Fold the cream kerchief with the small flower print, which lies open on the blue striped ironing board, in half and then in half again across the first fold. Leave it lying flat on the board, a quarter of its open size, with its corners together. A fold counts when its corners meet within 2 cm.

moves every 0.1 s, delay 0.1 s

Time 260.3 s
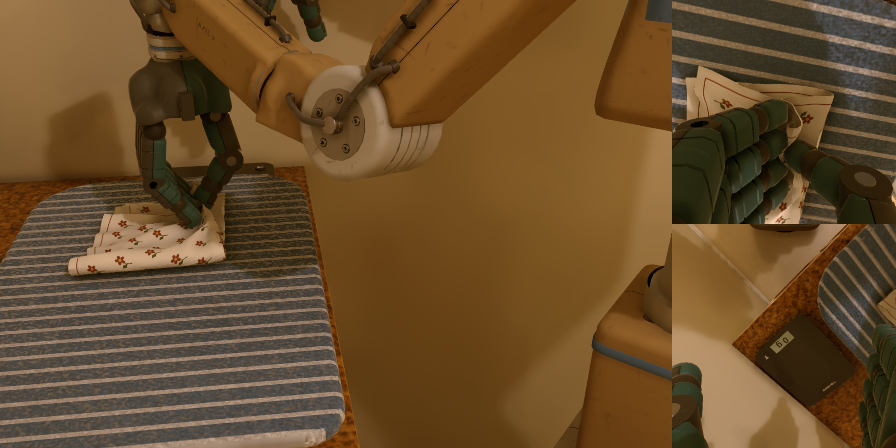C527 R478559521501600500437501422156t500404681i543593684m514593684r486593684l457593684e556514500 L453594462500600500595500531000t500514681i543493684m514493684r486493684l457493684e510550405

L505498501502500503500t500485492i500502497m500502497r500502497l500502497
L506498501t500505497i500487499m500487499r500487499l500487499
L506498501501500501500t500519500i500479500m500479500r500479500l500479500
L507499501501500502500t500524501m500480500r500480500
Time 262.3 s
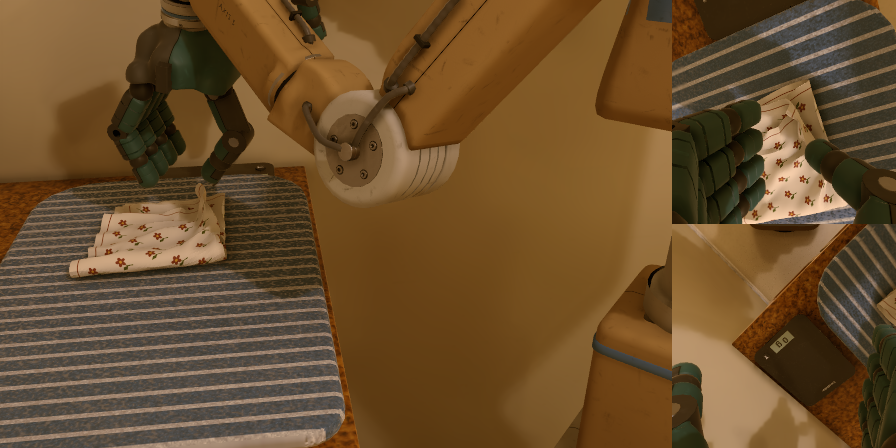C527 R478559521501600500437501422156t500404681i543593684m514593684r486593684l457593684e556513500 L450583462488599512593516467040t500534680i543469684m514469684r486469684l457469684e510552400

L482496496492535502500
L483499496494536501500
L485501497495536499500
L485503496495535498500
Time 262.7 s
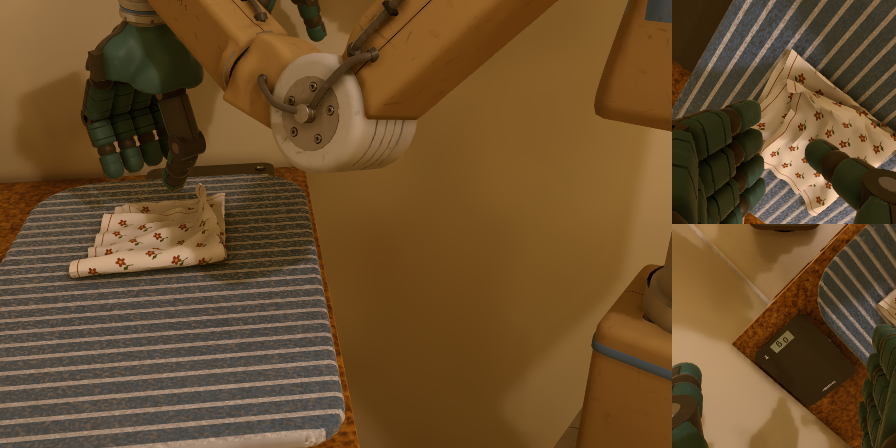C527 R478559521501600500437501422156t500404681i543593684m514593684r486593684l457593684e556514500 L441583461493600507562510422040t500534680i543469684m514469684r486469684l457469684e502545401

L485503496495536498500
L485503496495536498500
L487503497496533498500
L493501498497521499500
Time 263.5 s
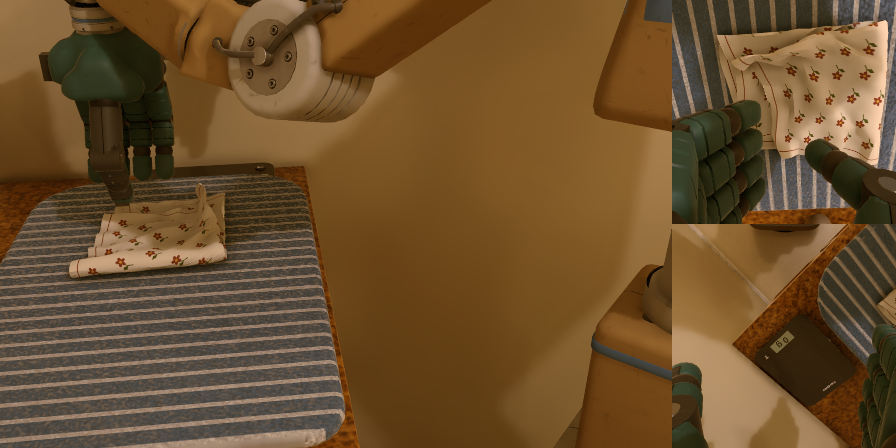C527 R478559521501600500437501422156t500404681i543593684m514593684r486593684l457593684e556514500 L433586459500600500508500400040t500534680i543469684m514469684r486469684l457469684e496537405

L496510498501492501500t500495500i500508500m500508500r500508500l500508500
L495514497501491500500i500505500m500505500r500505500l500505500
L495513497502493500500t500495500i500505500m500505500r500505500l500505500
L498512497502495501500t500495500i500505500m500505500r500505500l500505500
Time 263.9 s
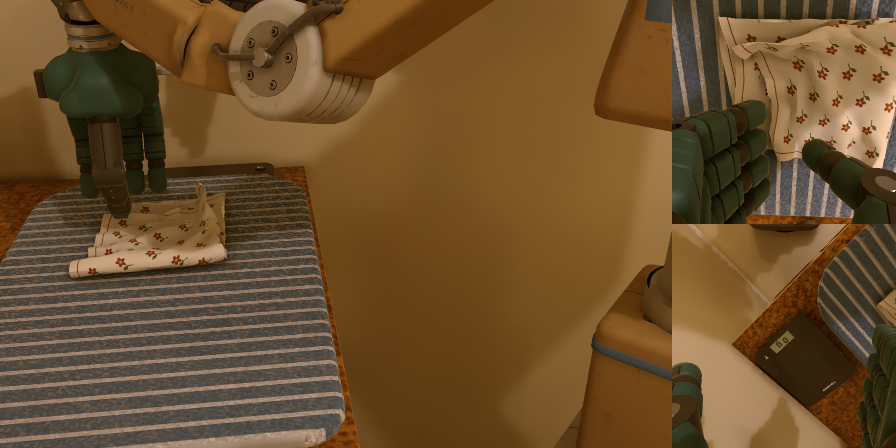C527 R478559521501600500437501422156t500404681i543593684m514593684r486593684l457593684e556514500 L431592458500600502519502402030t500530680i543474683m514474683r486474683l457474683e496537404

L500509497501497501500t500495500
L502506496t500499500i500501500m500501500r500501500l500501500
L503503495t500495498i500502499m500502499r500502499l500502499
L503503495t500498500i500501500m500501500r500501500l500501500
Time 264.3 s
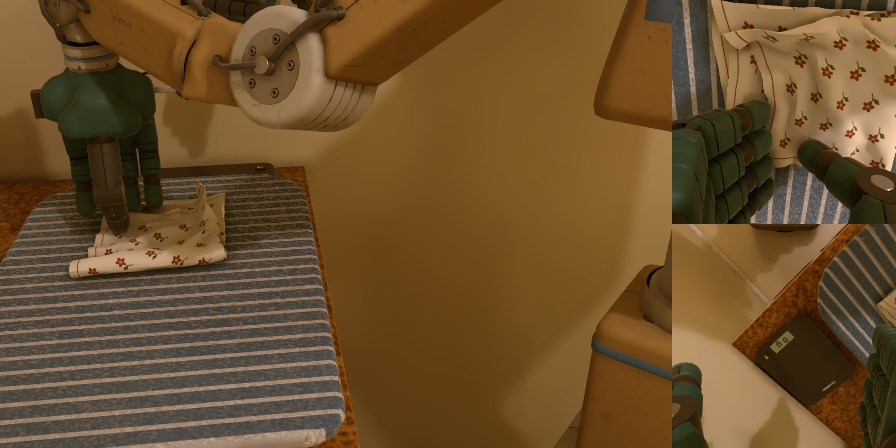C527 R478559521501600500437501422156t500404681i543593684m514593684r486593684l457593684e556514500 L430595456500600503521503402023t500527680i543478683m514478683r486478683l457478683e496539402

L503502495t500497499i500502500m500502500r500502500l500502500
L503501496t500493498i500503499m500503499r500503499l500503499
L503500497t500493498i500503499m500503499r500503499l500503499
hold
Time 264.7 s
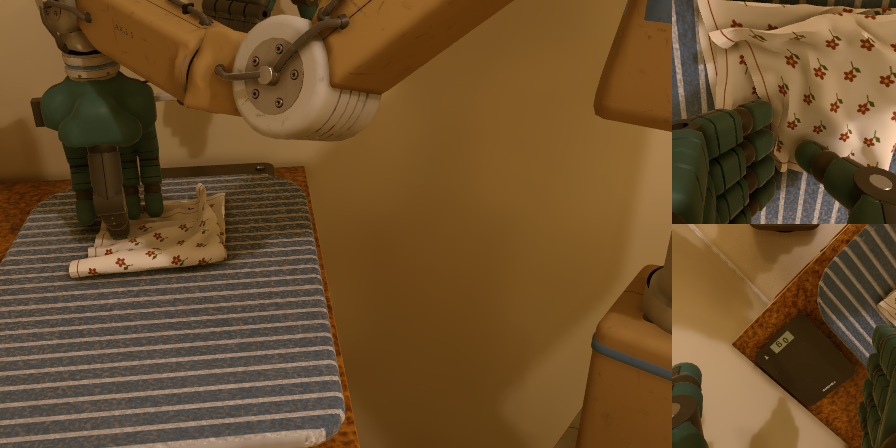C527 R478559521501600500437501422156t500404681i543593684m514593684r486593684l457593684e556514500 L431597455499600503521503402016t500522679i543480683m514480683r486480683l457480683e497540401

Lt500497499
Lt500499500i500501500m500501500r500501500l500501500
Lt500501501
hold
L502498498501500500500t500493497i500504499m500504499r500504499l500504499
L502499497502500501500t500484493i500507498m500507498r500507498l500507498
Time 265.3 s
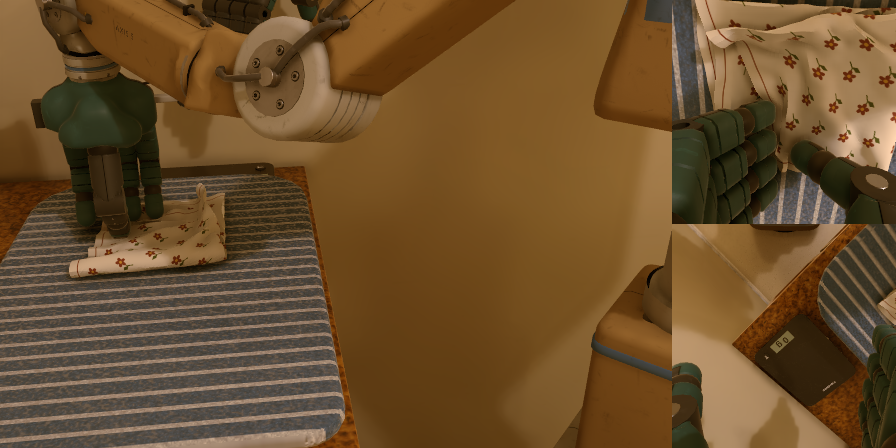C527 R478559521501600500437501422156t500404681i543593684m514593684r486593684l457593684e556514500 L431597454499600504521504402009t500518678i543483682m514483682r486483682l457483682e497540400

L503499496t500481491i500509497m500509497r500509497l500509497
L504499496t500484493i500507498m500507498r500507498l500507498
L503498497t500490496i500505499m500505499r500505499l500505499
L502498497i500505499m500505499r500505499l500505499
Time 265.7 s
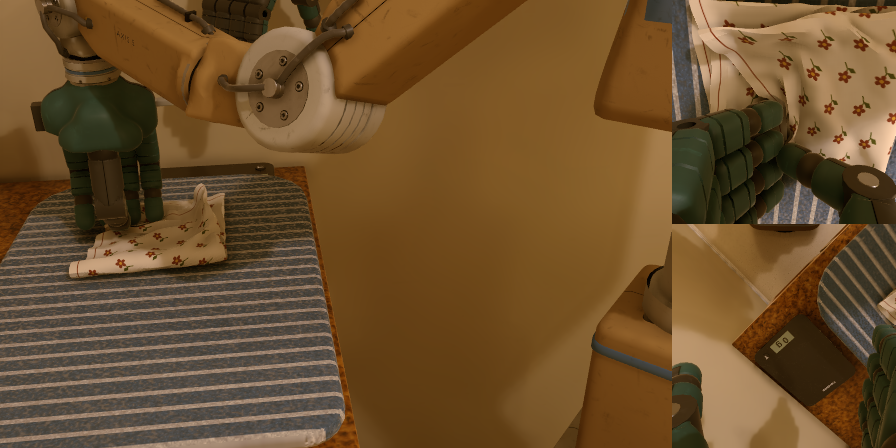C527 R478559521501600500437501422156t500404681i543593684m514593684r486593684l457593684e556514500 L431598453499600505521505402000t500506673i543489681m514489681r486489681l457489681e498542398

L502498497t500493498
L503498497t500492498i500505499m500505499r500505499l500505499
Lt500492497
Lt500491496i500506498m500506498r500506498l500506498
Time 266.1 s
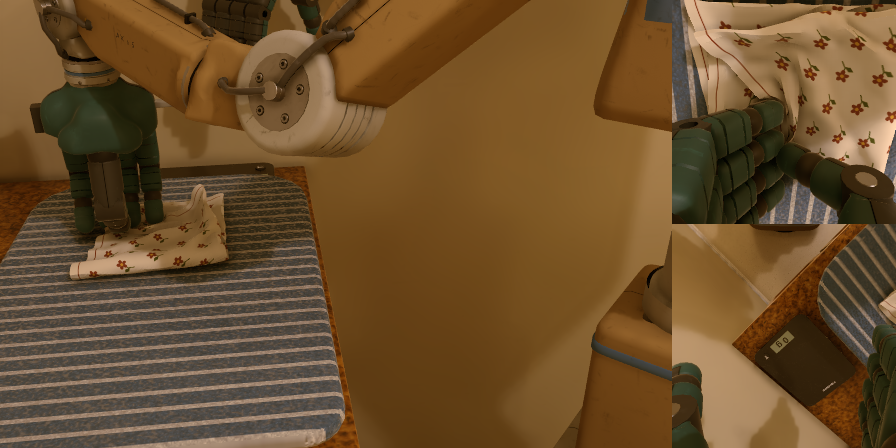C527 R478559521501600500437501422156t500404681i543593684m514593684r486593684l457593684e556514500 L431598452499600505521505402000t500506674i543489682m514489682r486489682l457489682e498542397

Li500507498m500507498r500507498l500507498
Lt500490496
hold
hold
Li500507497m500507497r500507497l500507497
Lt500489495
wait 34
L502495500
L502492501499500500500
L502489502498501500500
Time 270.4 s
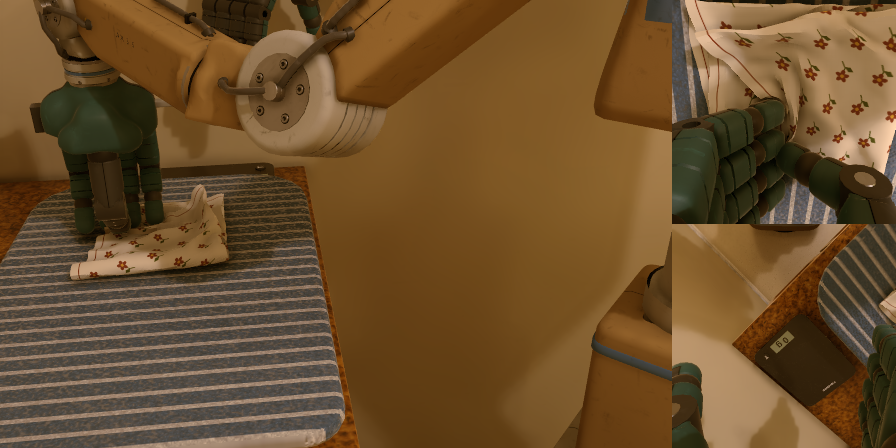C527 R478559521501600500437501422156t500404681i543593684m514593684r486593684l457593684e556514500 L431597452499600505521505402000t500506675i543490682m514490682r486490682l457490682e498542398

L503488504498502499500
L504488506498502499500
L505489507498502500500
L504493504498501500500
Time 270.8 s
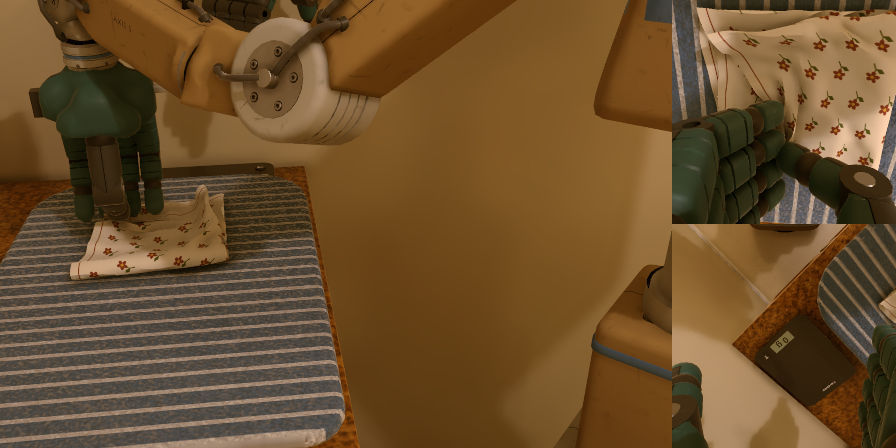C527 R478559521501600500437501422156t500404681i543593684m514593684r486593684l457593684e556514500 L432593454500600502519502402000t500506675i543490682m514490682r486490682l457490682e497539401

hold
hold
hold
hold
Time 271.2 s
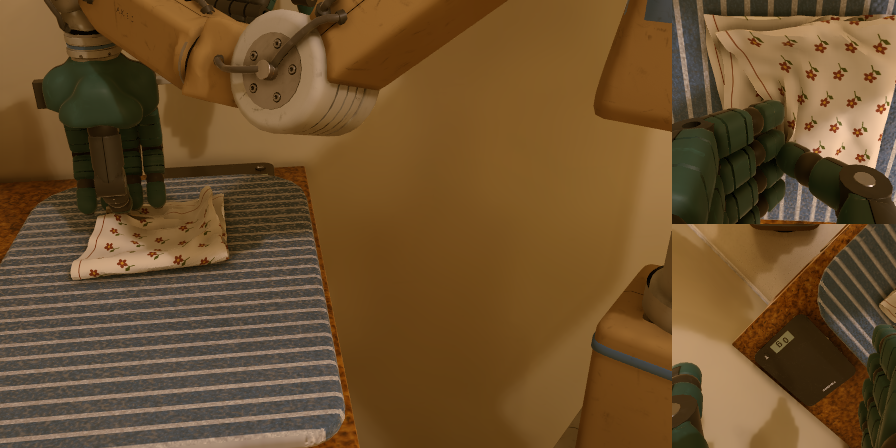C527 R478559521501600500437501422156t500404681i543593684m514593684r486593684l457593684e556514500 L432592455500600500518500402000t500506675i543490682m514490682r486490682l457490682e497539402

hold
hold
hold
hold
hold
hold
hold
hold
hold
hold
hold
hold
hold
Lr500508497
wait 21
L503495502500502500500
L504491505500504500500
L504491507500506500500
L505493507500507500500
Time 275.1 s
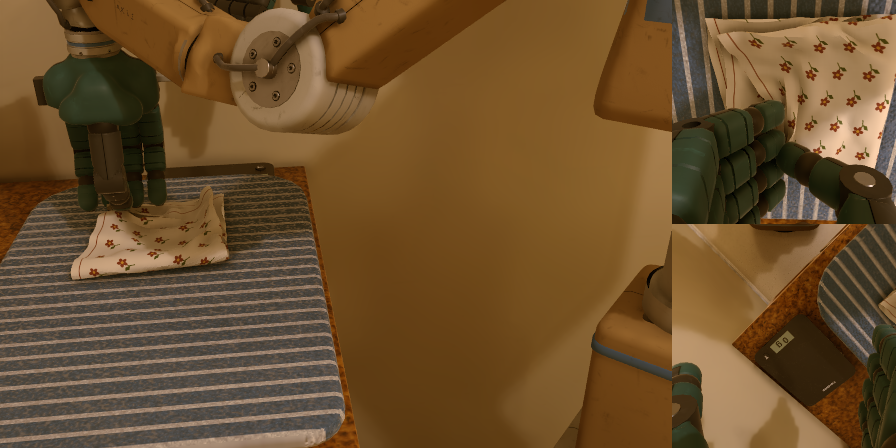C527 R478559521501600500437501422156t500404681i543593684m514593684r486593684l457593684e556514500 L432590457500600500513500401000t500506675i543490682m514490682r486490682l457490682e496538403

L505496508500507500500
L504498508500507501500i500507497m500507497l500507497
L504502507500506501500
L504504505500504500500
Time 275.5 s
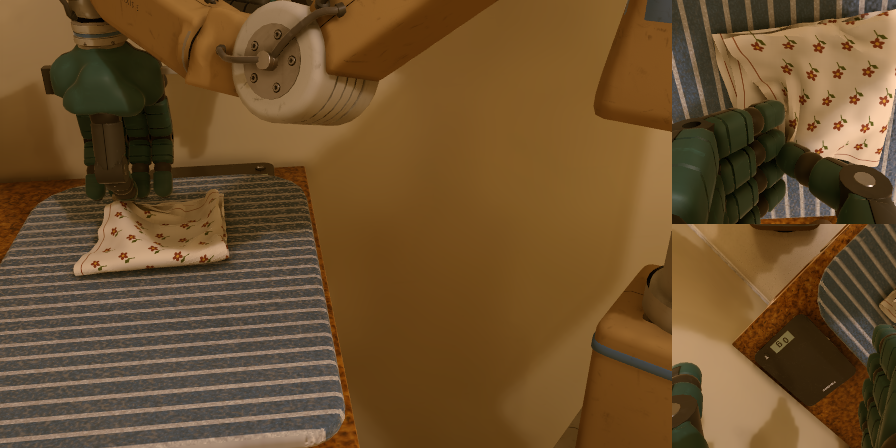C527 R478559521501600500437501422156t500404681i543593684m514593684r486593684l457593684e556514500 L433590460500600500504500400000t500506675i543490682m514490682r486490682l457490682e497538406

L504502503500502500500
hold
hold
hold
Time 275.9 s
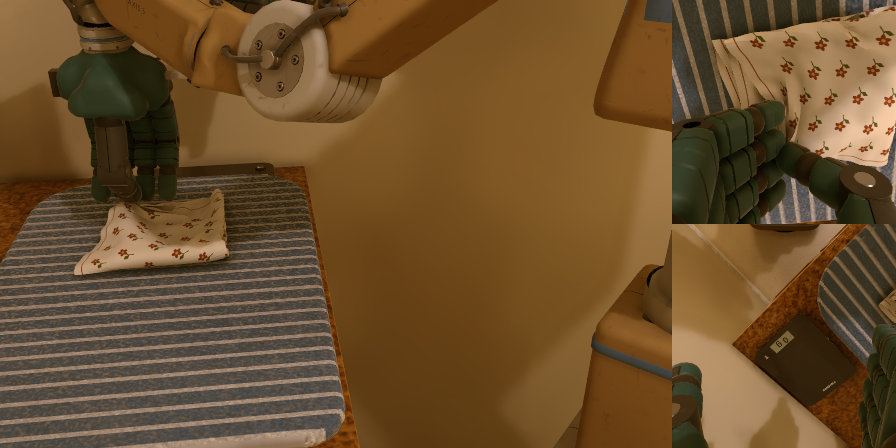C527 R478559521501600500437501422156t500404681i543593684m514593684r486593684l457593684e556514500 L434591461500600500501500400000t500506675i543491682m514491682r486491682l457491682e497538406

hold
hold
hold
hold
Li500507498m500507498l500507498
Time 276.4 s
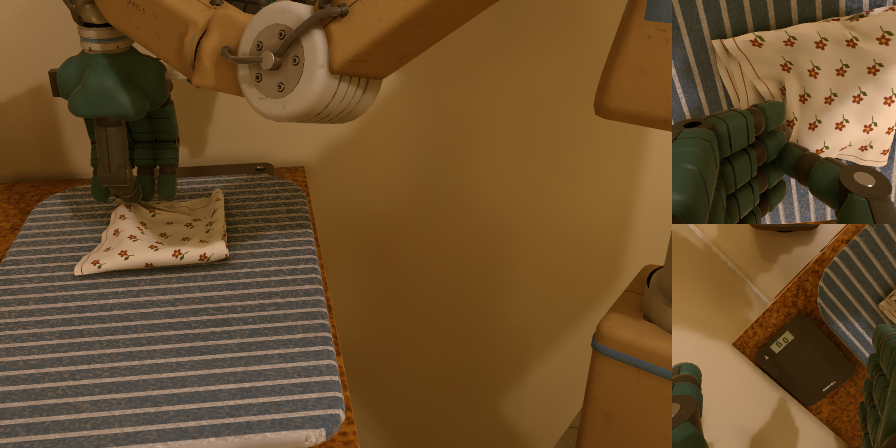C527 R478559521501600500437501422156t500404681i543593684m514593684r486593684l457593684e556514500 L434591461500600500501500400000t500506674i543492682m514492682r486492682l457492682e497538406

hold
L502499500
L502501502501500500500t500489495r500507497
L503504502502500500500i500507497m500507497l500507497
L503506501502500500500t500488495
L503507499502500500500
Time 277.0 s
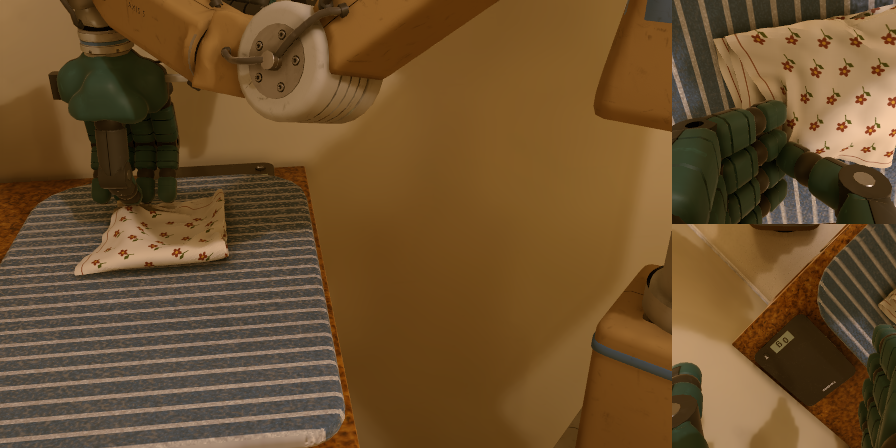C527 R478559521501600500437501422156t500404681i543593684m514593684r486593684l457593684e556514500 L434594461500600502501502400000t500506675i543492682m514492682r486492682l457492682e498538406

L502506498502500500500
L502505496502500500500r500507497
L502504496503500501500
L502503497t500488494
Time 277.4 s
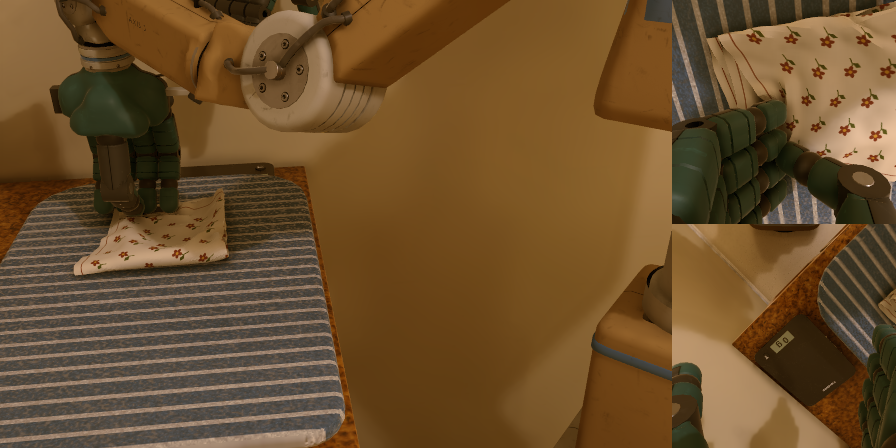C527 R478559521501600500437501422156t500404681i543593684m514593684r486593684l457593684e556514500 L434597461500600505501505400000t500506675i543492682m514492682r486492682l457492682e499540403

L502501498501500500500
hold
hold
hold
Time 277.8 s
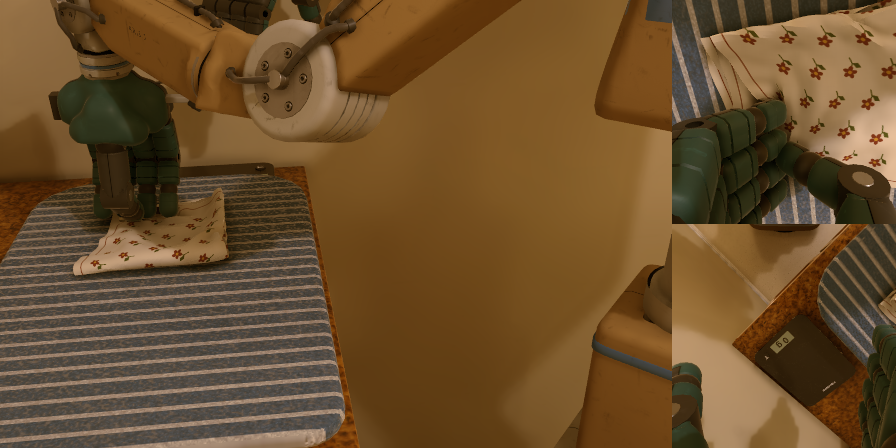C527 R478559521501600500437501422156t500404681i543593684m514593684r486593684l457593684e556514500 L434597460500600507501507400000t500505675i543492682m514492682r486492682l457492682e499541403

hold
L503502499499500500500
L503503500498500500500t500496498i500501499m500501499r500501499l500501499
L503503501498500500500t500515503i500486501m500491500r500491500l500486501
L503503502t500529505i500481501m500475501r500475501l500481501
